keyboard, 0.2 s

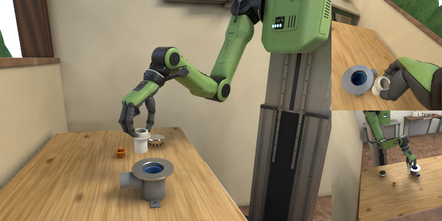R -73 196 558, -1 100 0, -79 0 -62, 36, tips 15 20 124, 24 72 126, 7 71 125, -10 42 57. Base. Camera 357, 0 24 97, 100 0 0

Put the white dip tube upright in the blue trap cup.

> d22 r2 s37 q8 x15
